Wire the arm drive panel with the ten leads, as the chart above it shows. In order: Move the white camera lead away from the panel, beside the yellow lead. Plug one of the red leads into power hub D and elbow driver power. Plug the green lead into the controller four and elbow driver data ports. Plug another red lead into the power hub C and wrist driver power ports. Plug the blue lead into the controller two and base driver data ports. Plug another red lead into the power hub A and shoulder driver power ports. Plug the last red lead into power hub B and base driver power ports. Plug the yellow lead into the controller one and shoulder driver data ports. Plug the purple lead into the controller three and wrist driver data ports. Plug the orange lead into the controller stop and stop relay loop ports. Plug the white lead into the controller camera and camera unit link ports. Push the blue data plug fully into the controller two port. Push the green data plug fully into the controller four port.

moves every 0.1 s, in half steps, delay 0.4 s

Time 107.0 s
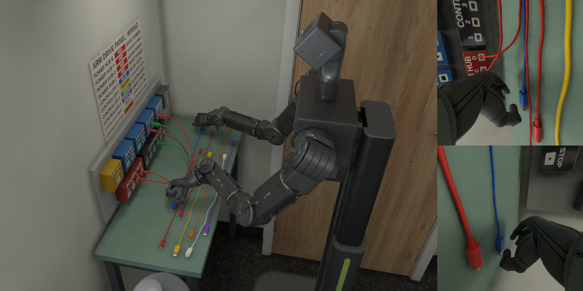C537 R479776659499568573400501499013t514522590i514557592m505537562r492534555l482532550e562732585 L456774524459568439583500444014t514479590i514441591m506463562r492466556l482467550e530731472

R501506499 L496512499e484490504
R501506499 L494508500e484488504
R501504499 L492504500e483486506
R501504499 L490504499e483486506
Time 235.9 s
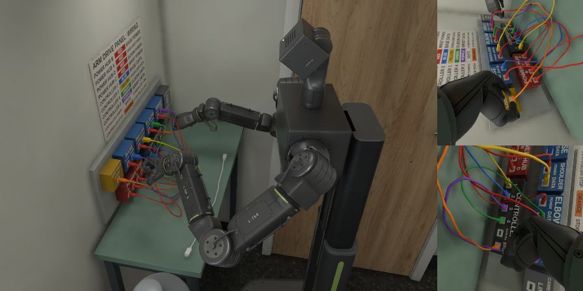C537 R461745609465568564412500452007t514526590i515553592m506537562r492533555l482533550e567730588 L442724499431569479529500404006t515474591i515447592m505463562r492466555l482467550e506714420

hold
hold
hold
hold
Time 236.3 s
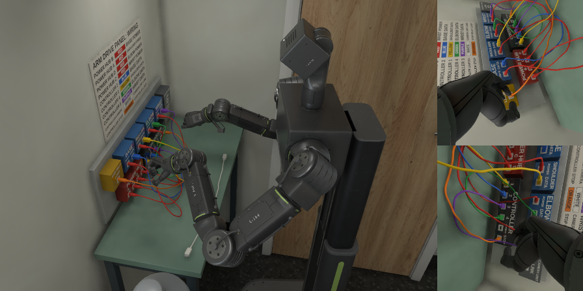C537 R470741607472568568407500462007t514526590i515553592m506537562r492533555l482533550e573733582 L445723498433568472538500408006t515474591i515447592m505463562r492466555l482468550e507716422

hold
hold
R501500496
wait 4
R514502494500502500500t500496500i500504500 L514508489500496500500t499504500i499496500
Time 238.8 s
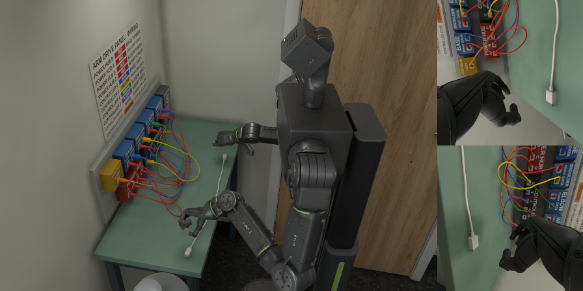C537 R505763601487568572402500482012t514522590i515557592m506537562r492533555l482533550e607726565 L475762471451569446574500433013t514479591i514443592m505463562r492466555l482468550e559739420

L501504499500498500500
hold
hold
hold
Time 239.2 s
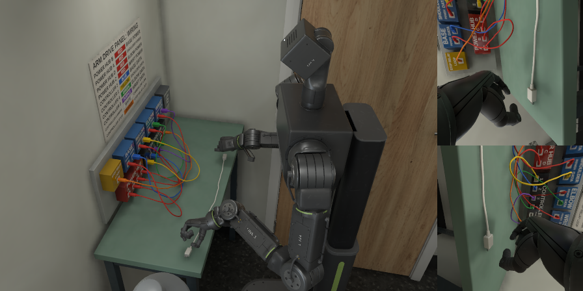C537 R506769601488568572401500484012t514522590i515557592m506537562r492533555l482533550e607726565 L475768469454568444577500436013t514479591i514443592m505463562r492466555l482468550e561739421

hold
hold
hold
R500500500 L500500500
hold
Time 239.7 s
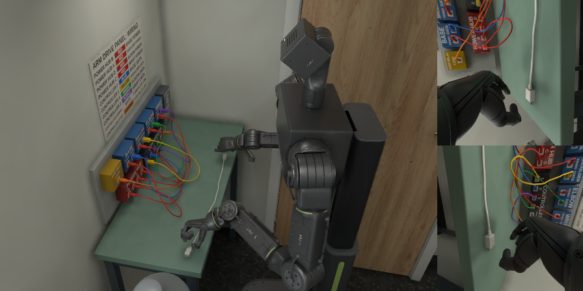C537 R506769602488568572401500484012t514522590i515557592m506537562r492533555l482533550e607726565 L476769468454568443578500437013t514479591i514443592m505463562r492466555l482468550e562739421

hold
R500498500
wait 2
R501510499 L500510500
R500524497 L499524501
R500538494499500499500e492506497 L500538503
R500548494e490506504 L499546504
R500546497e490506504 L500546503
R501542499e490508499 L500542503
R501532499e492506494 L501532501
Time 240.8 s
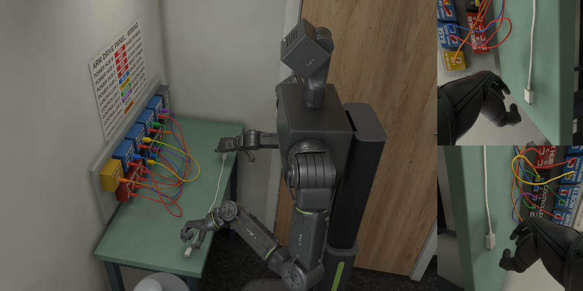C537 R506770602488568572401500484012t514522590i515557592m506537562r492533555l482533550e606726565 L475770469454569443578500437013t514479591i514443592m505463562r492466555l482468550e562739422

R501522499e494506494 L500524500
R501512499e496504496
Rt500503500i500497500e497502497 Lt500497500i500503500
R500500497t500505500i500495500 L503502500t500495500i501505500
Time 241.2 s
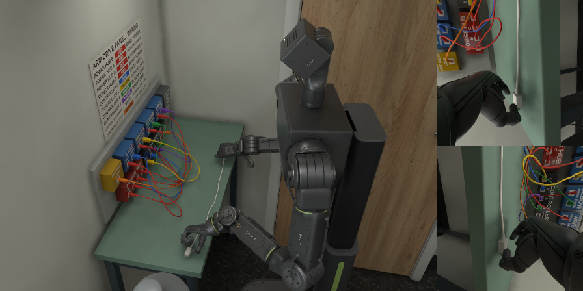C537 R506778601488568572401500484012t514522590i515557592m506537562r492533555l482533550e605728565 L475777469454568443578500437013t514479591i514443592m505463562r492466555l482468550e562740423

R501500496 L504502501i501505500
Ri500495500 Li501506500
Rt500500499i500497498 Lt500501500i500502500
Rt501507496i502491495m500500498r500501498l500500498 Lt501496498i501506497m500500499r500500499l500500499
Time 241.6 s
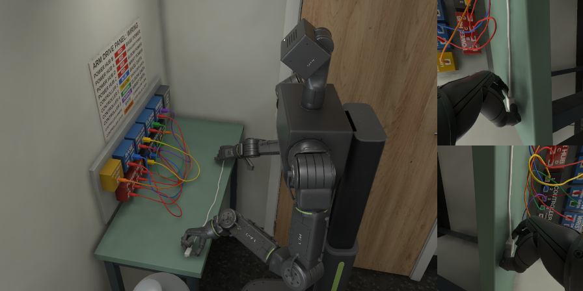C537 R506780601488568572401500484012t514522590i515557592m506537562r492533555l482533550e604728564 L475780469454568443578500437012t514478590i514443592m505463562r492466555l482468550e562740424

R501500499t502513493i503486492m500500497r500500497 L501502499t501490495i502512493m500500497r500500497l500500498
R500492497t502511495i502491496l501500498 L501496499t502485492i503515490
R500484497t502508496i501493497m500500497r500500498l501500498 L500490500i503513492m500500497l501500498
R499472496t501507497i499495498r500500498 L501478501i502513494m500500497r500500498l501499498
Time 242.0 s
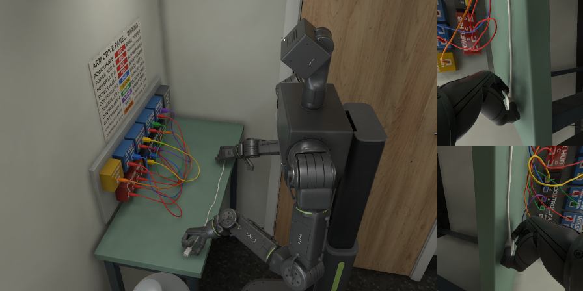C537 R506780601488569572401500484007t514525591i515553592m506537562r492533555l482533550e604728564 L475780470454568443578500437008t514475591i515447593m505463562r492466555l482468550e562740424

R500460494t501506497i500496498m500500497r500500498l500500498 L500468503t502491496i501509497r500500498
R499444490r500500498l500500498 L503456506t501493497i501506498m500500497r500500498l500500498
R496434484501498501500t501507497i501494498m500500497r500500498 L503444511499502501500r500500498l500500498
R480428472503490500500t501508497i501493498r500500498l500500498 L504434518499506501500m500500498r500500498
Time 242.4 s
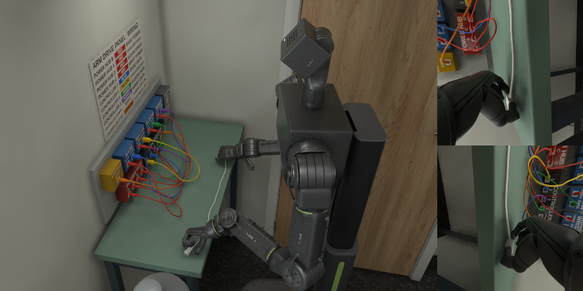C537 R506780601488569572401500484006t514526590i516551591m506537559r492534552l483533548e604728564 L475780470454569443578500437006t514474590i516449591m505463559r492466553l482468548e562740424

R463426458506482503500 L501426527499512501500m500500498r500500498l500500498
R445422445506472503500m500501498r499501498l500501499 L500420540499520504500
R433418434507464504500 L499416549499528504500
R426414427508460506500t501509496i501493497l500501499 L497412557499534504500t501491496i501507497m500499499r500499499l500499499
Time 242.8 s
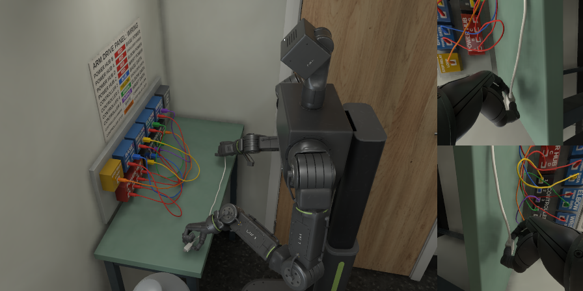C537 R505771599488568572401500483006t515526590i515551591m506537555r492533550l482533545e606726567 L476773471454568443577500437006t514475591i515449591m505463555r492466550l482467545e562740424

R422412422508458506500t501511495i501491496r500501499l500501499 L497408559496538504500
R421410421508456506500t502512494i502490495 L496406561496540504500t501490495i501508496
R421410421508456506500t502514493i502488494r500501500 L496406561497540506500t502488494i502510495r500499499l500499500
R425414425508458506500t502516492i502487493r500501500 L496410558499538504500t502486493i502512494e436492507
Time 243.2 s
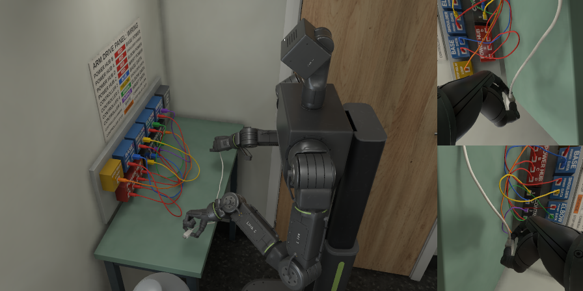C537 R496758591476566572405500469006t514526590i515551591m506538553r491534548l482534544e601726575 L475760478447567448570501428006t514475591i515449591m505463554r492466549l482467544e558740425

R431422434507460504500t503517491i502485492 L497416554499536504500t502485492i503513493e436490510
R438430441507466504500 L499424547499532504500t502483491i503514492r499499499e441490511
R446438446506470503500t503518490i502484491 L501434541499528504500e448490513
R455446455504474504500 L503444534499522501500t502482490i503516492
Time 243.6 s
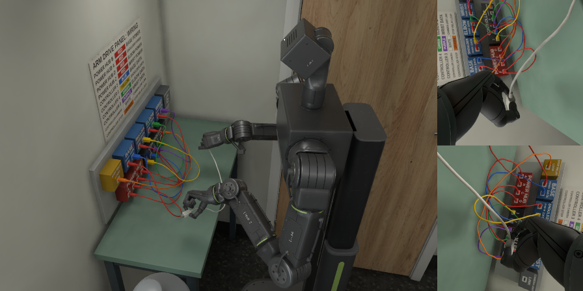C537 R483744578459561567415499448006t514526590i516551591m506538553r492535547l482535543e588727585 L474746488435565459553500415006t515475591i515449591m505462553r492465547l482466543e550739426

R462454462503478503500 L501452527499518501500t501486493i502512495l500500499
R470464470503482503500 L501462521499514501500t501491495i501507497m500500499
R479472476501486501500t502516491i503486492 L501472516500512503500
R487482484t502511494i502491495r500501499 L501482510
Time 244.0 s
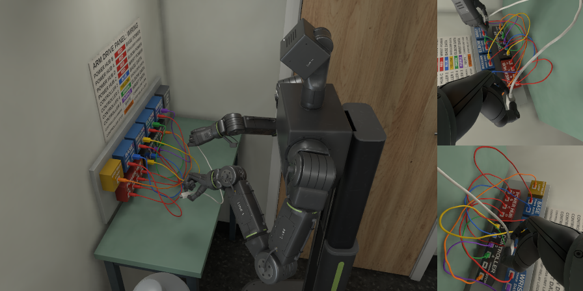C537 R474735570447558562424500435006t515526591i515551592m506538553r492536547l482535543e578727590 L474735495429563469540500408006t515474591i515449591m505462553r491464547l482465543e543738427

Rt501509496i501493497
hold
hold
hold
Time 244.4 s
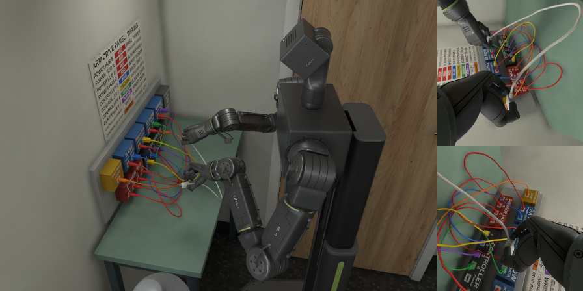C537 R468728564440556556432500427005t515526591i515550592m506538553r492536547l482535543e568726594 L473728500425562476531500405006t514474591i515449592m505462552r491464546l481465542e537737429

hold
hold
L503500497
hold
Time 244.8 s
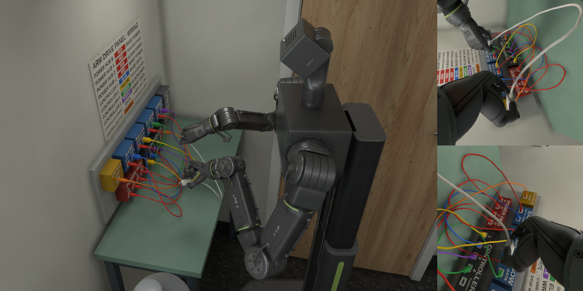C537 R467728564439556556433500426006t515526591i515551592m506538553r492536546l482535543e567726594 L473728500425562477530500405006t514474591i515449592m505462552r491464546l481465542e537737429

hold
L503498497
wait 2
B501500497
B504500487
B509499473
B514498459
B517497447
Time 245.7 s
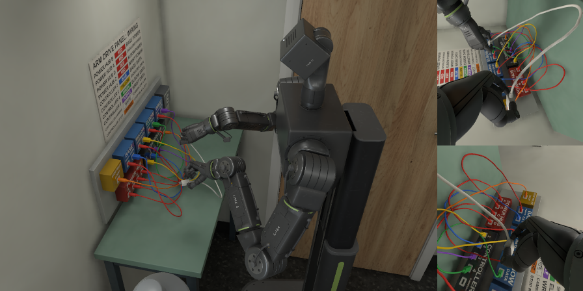C537 R467728564439556556433500426006t515526591i515551592m506538553r492536546l482535543e567726594 L473728500425562477530500405006t514474590i515449592m505462552r491464546l481465542e537737429

B520497437
B523496430
B524496425
B524496424
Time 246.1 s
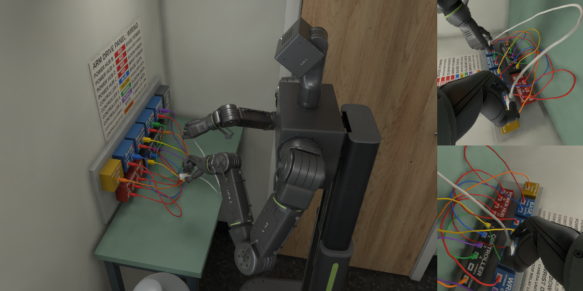C537 R470727577446556562425500434006t515526591i515551592m506538553r492536546l482535543e573726596 L470728513423562485519500402006t514474590i515449592m505462552r491464546l481465542e524737435

B524496426
B523496430
B520497438
B517498448
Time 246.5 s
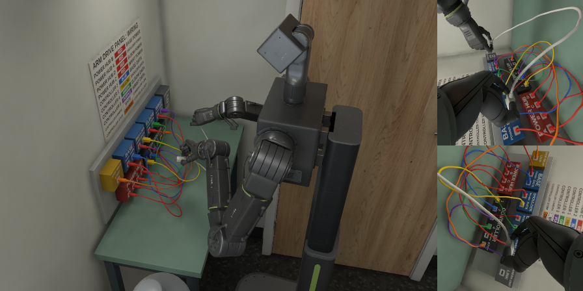C537 R479728598458556571414500449006t515526591i515551592m506538553r492536546l482535543e582726597 L466728535421562500500500400006t514474590i515449592m505462552r491464546l481465542e509737446

B513498460
B509499473
hold
hold
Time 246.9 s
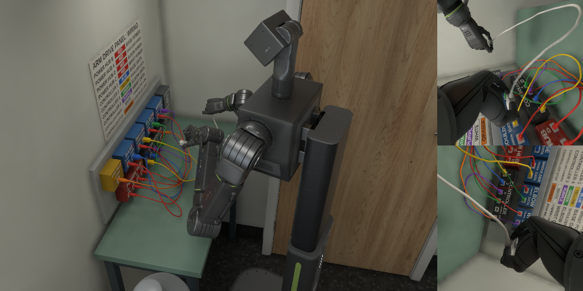C537 R493728619474557578405500468006t515526591i515551592m506538553r492536546l482535543e596726596 L468728560423562516479500402006t514474590i515449592m505462552r491464546l481465542e488737468

hold
hold
hold
hold
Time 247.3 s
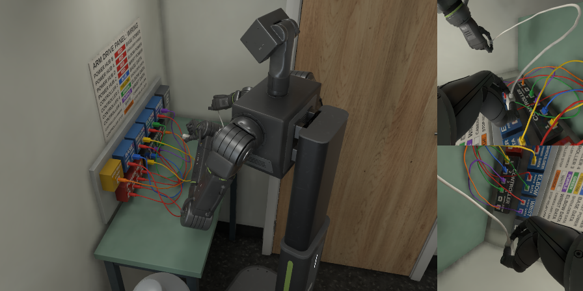C537 R497728623478556579404500473006t515526591i515551592m506538553r492536546l482535543e598726595 L469728566424562520474500403006t514474590i515449592m505462552r491464546l481465542e485737472

hold
hold
hold
hold
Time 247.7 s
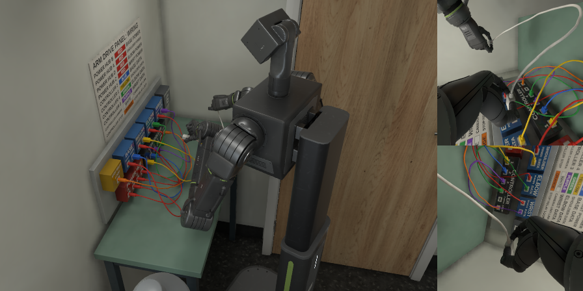C537 R497728623478556580404500473006t515526591i515551592m506538553r492536546l482535543e598726595 L469728566424562520475500403006t514474590i515449592m505462552r491464546l481465542e485737472

hold
Re489524469
Re476544434
Re462560405
Re452560393
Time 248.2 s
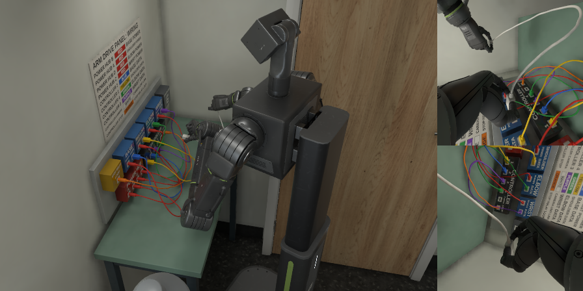C537 R497727623478556580404500473006t515526591i515551592m506538553r492536546l482535543e598726595 L469728566424562520475500403006t514474590i515449592m505462552r491464546l481465542e485737472

Re442556388
Rt501509495e433548386
Re433538394
Rt501510495i502492496
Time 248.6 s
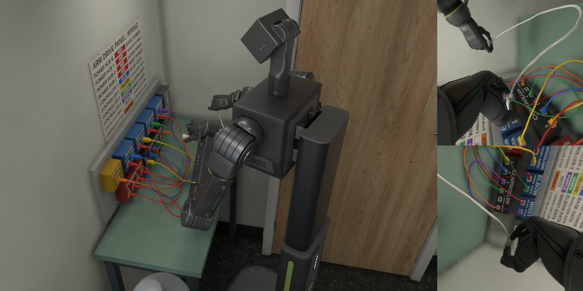C537 R497727623477557579404500473006t515526591i515551592m506538553r492536546l482535543e595731588 L469728566424562520475500403006t514474590i515449592m505462552r491464546l481465542e485737472

Rt501509495
hold
hold
Rt501509496
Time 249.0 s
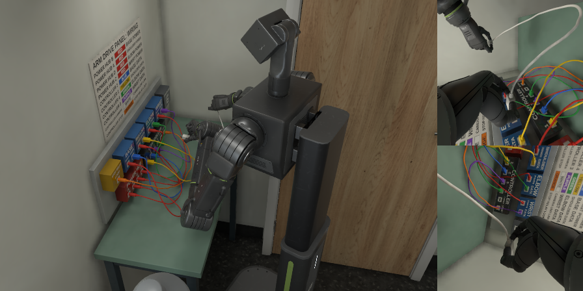C537 R497727623477557579404500473006t515526591i515551592m506538553r492536546l482535543e586739571 L469728566424562520475500403006t514474590i515449592m505462552r491464546l481465542e485737472

hold
hold
R487500504500496500500e500498523 L501502507
R473502513501490501500e501492549 L503506520
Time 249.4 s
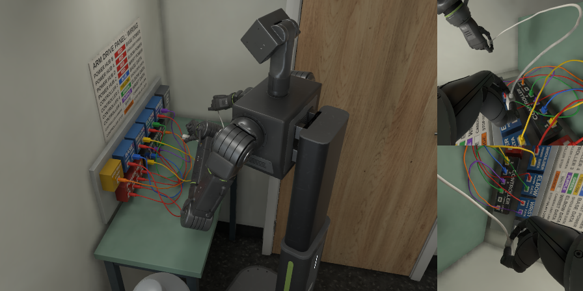C537 R497727623478556580404500473006t515526590i516551592m506538553r492536546l482535543e583740566 L469728566424562520475500403006t514474590i515449592m505462552r491464546l481465542e485737472

R452504523501484501500e490490569 L504514535
R434504533503478503500e476486581 L506520551500498503500
R414506544504470501500t502511495i501491496e459482592 L507526566
R397506553504464501500t502513494i501489495e448474600 L507530578t501490495i501508496
R386508558504460501500t502514493i501488493e438464605 L507532586503498503500t502488494i502510495m500500501
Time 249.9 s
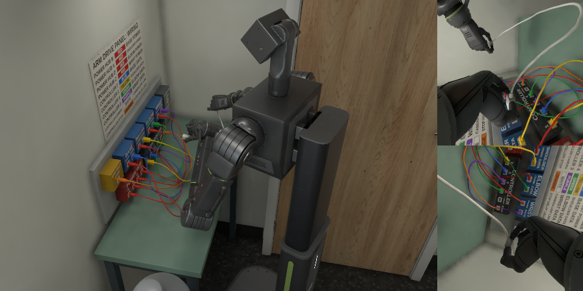C537 R495728624476556579404500471006t515526590i516551592m506538553r492536546l482535543e583740569 L469728566424562520475500403006t514474590i515449592m505462552r491464546l481465542e485737473

R383508558503458503500t502516492i502486492e432456605 L510534592503498503500t502487493i502511494
R395508548500456500500t502517491i503485491 L509534593503498503500t502485492i503513493
R414506536497456494500t502518490i503484490 L507534592501498501500t502484491i503514492e503480574
R438504520493454490500 L497540588501498501500t502482490i503516491e479468569
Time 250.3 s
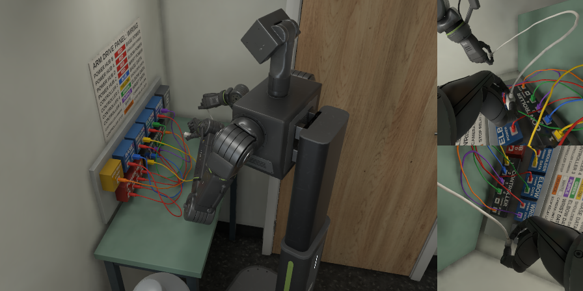C537 R483729630465555576409500458006t515526590i516551592m506538553r492536546l482535543e578738582 L469732576423561519476500403006t514474590i515449592m505462552r491464546l481465542e487737480

R455500506491454486500i502484490 L483544579500498500500e458458562
R465500499490454484500 L465552567500498497500e442454552
R469500494490454484500 L449556554500496494500e436450544
R470500496489454483500 L439562544500498492500e435448537
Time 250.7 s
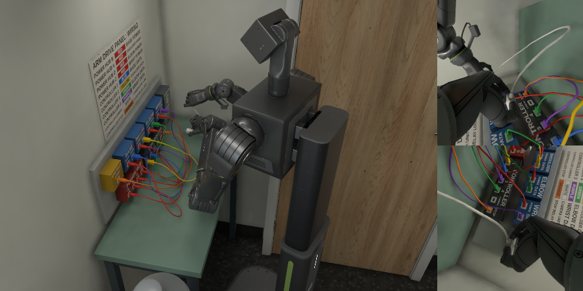C537 R465731638449555567421501439005t515526591i516551592m506538553r492536546l482535543e568731598 L470737591422560518477500403006t515474590i515449592m505462553r491464546l481465542e490735492

R470498496489454483500 L434562538500498489500e436444535
R473498501490454484500e434442538 L432560528497502480500e436442530
R475498506491454486500e434434541 L431554521494504475500t503482491i503518489e442446524
R479496513493456487500e435426540 L431548513493506473500e455454520
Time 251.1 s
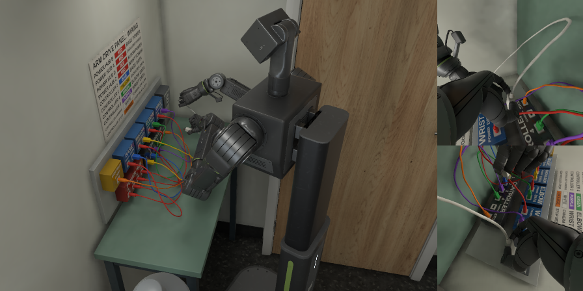C537 R457732638440562550438504421005t514526591i515551592m506538553r492536546l482535543e562723608 L467745603422560516479499402006t514474590i516449592m505462553r491464546l481465542e483729501

R480494514493460487500e432424534 L431540510494506475500e468462518
R483494514494466489500e434430524 L438530506e477468517
R489494511496472490500e441438514 L446518506500502489500e480468517
R492494506497480494500e455452509 L460510503e482472516
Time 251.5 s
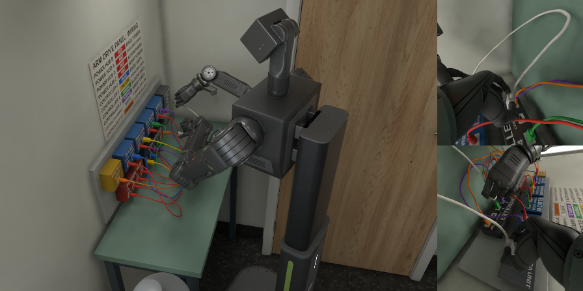C537 R453733638435570531460504408005t515526591i515551592m506538553r492536546l482535543e552715614 L457756609427567515479499402005t514474590i516449593m505462553r491464546l481465542e474720506

R496496501499486496500e469466506 L473504501t502483491i503516490e484476513
Rt502513493i502487493 L484500499t501488494i502512493m500500499
R501498499t501508496i501492496 Lt501490496i502510495
hold
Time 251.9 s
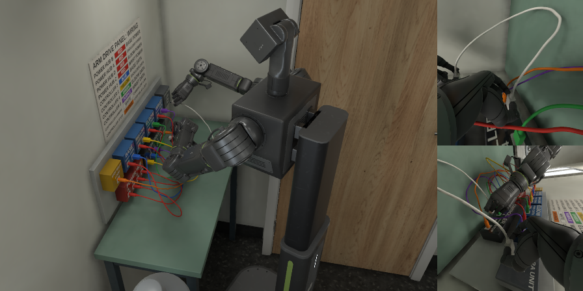C537 R449733640435575515480502402006t515526591i515551592m506538553r492536546l482535543e543704618 L447762611435574515477499403006t514474591i515450593m505462553r491464546l481465542e469715508

hold
hold
hold
hold
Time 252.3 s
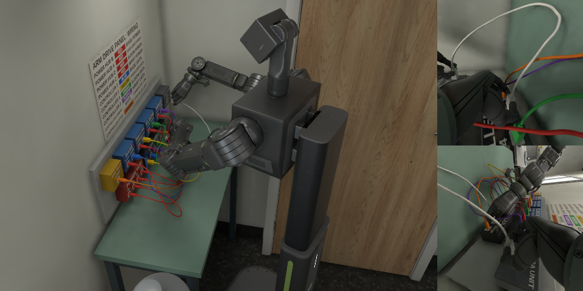C537 R449733641436576510486501401006t515526591i515551593m506538553r492536546l482535543e540700619 L443762611436575515477500403006t514474591i515450593m505462552r491464546l481465542e467712509

R503498494
hold
hold
hold
hold
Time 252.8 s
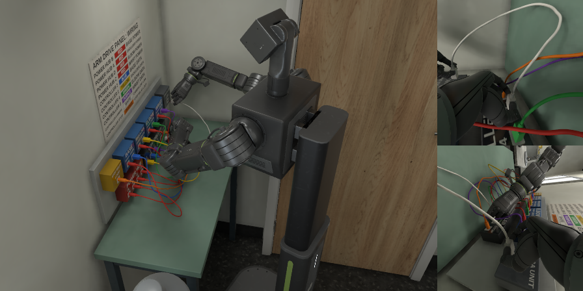C537 R449733641436576510486502401006t515526591i515551593m506538553r492536546l482535543e539700619 L443762611436575515477500403006t514474591i515450593m505462552r491464546l481465542e467712509

R499496496500500497500 L500498497503498500500
R499496496499502496500 L497496497506494500500
R496496496499502493500e487478504 L497496497507492499500
R497496497499502493500 L496496499507492499500e504498504
R494494497 L494496500506494500500
R493496499 L492498500e494486508
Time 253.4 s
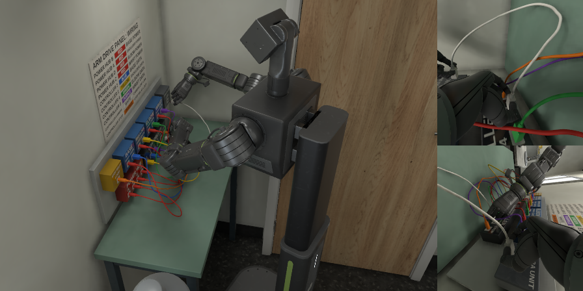C537 R449733641436576510486502401006t515526591i515551592m506538553r492536546l482535543e540700619 L443762611436575515477500403006t514474591i515450593m505462552r491464546l481465542e467712509

R489496497e482482499 L492498500
R487496499e479480499 L490498499
R489498497e483480500 L490498499
R490496499e483482500 L490498499e494486508
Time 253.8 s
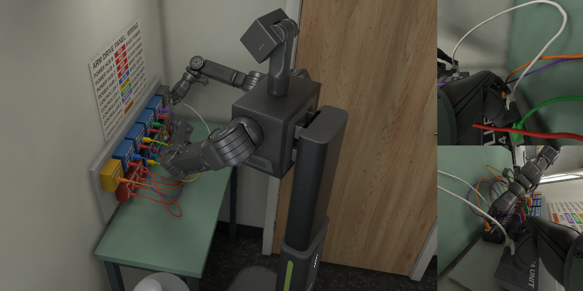C537 R448732641439578510485501401006t515526591i515551593m506538553r492536546l482535543e538698620 L442762612435575515481503402006t514474591i515450593m505462552r491464546l481465542e467713509

Rt500510495i502490494 Le494486508
Rt500512495i503489494 Lt501489495i502511494
Rt500514494i503487493 L494500497t501487494i502512493
Rt500515493i502486492 Lt501486493i502513492m500500501
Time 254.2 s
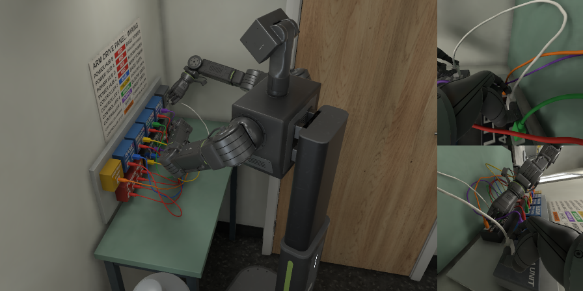C537 R446732641439579510485501401006t516526590i515551592m506538553r492536546l482535543e536695620 L441762612435575515481504402006t514474591i515450593m505462552r491464546l481465542e467711510

Rt501517491i499485490 Lt501484492i501515491
Ri497484490 Lt502482491i503516490
Lt502481489i504518488
Lt501486493i502513492m500500499
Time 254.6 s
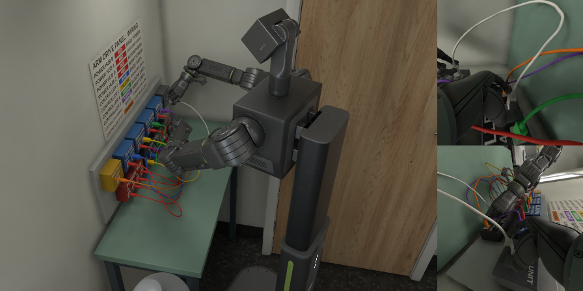C537 R446732641439579510485501401006t516526590i520551592m506538553r492536546l482535543e535694620 L441762612435574515481504402006t515475591i517450593m505462552r491464546l481465542e466710511

Lt501484492i503515491
Lt502482491i504516490
Lt502481489i504518488
hold
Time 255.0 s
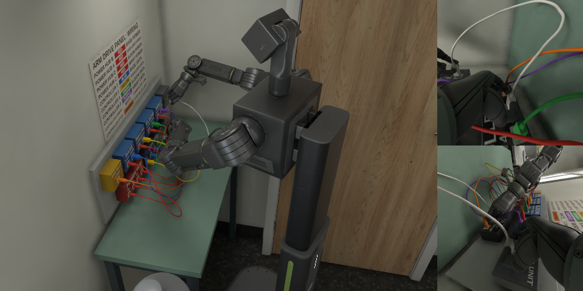C537 R446732641439579510485501401006t515526590i515551592m506538553r492536546l482535543e535694620 L440762612435574515481504402006t515475591i515450593m505462553r491464546l481465542e466710511

hold
Lm500500501
hold
hold
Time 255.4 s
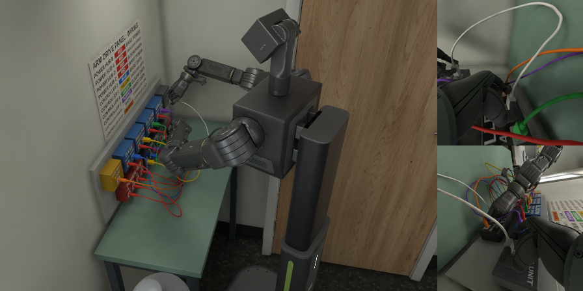C537 R446732641439579510485501401006t515526590i515551592m506538553r492536546l482535543e535694620 L440762612435574515481504402006t515475591i515450593m505462552r491464546l481465542e466710511

R499500496
R501500496
R507500496e513498507
R511498494e518498510
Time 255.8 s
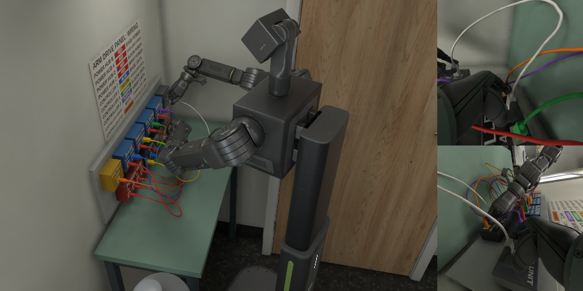C537 R446732641439579510485501401006t515526590i515551592m506538553r492536546l482535543e535694620 L440762612435574515481504402006t515475591i515450592m505462553r491464546l481465542e466710511

R514498494t501515492i503485490e520496511
R513498493t500510496i502489494e516494510
R510498493t500508496i501491495e508496506
hold
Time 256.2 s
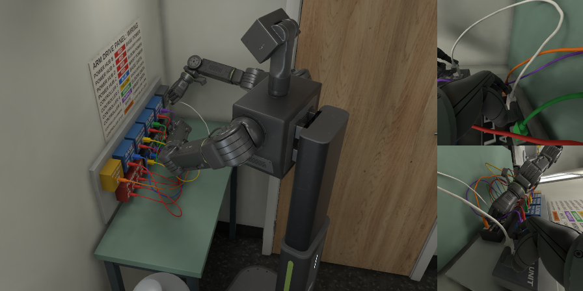C537 R446732641439579510485501401006t515526590i515551592m506538553r492536546l482535543e536694620 L440762612435574515481504402006t515475591i515450592m505462553r491464546l481465542e466710511

hold
hold
hold
R501498499499502504500
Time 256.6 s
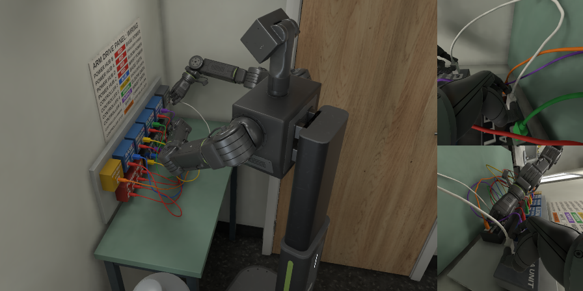C537 R448732641439579510485501401006t515526591i515551592m506538553r492536546l482535543e539694622 L440762612435574515481504402006t515475591i515450592m505462553r491464546l481465542e466710511

R500498500499506507500
R500498500497506508500
R500498500499506507500
R496498499
R493498499
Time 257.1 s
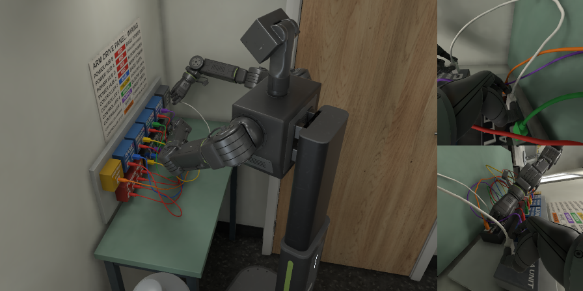C537 R448732641438578510484501401006t515526590i515551592m506538553r492536546l482535543e540694623 L440762612435574515481504402006t515475591i515450592m505462553r491464546l481465542e466710511

R490498499
R490498499
R490498499
R493498499
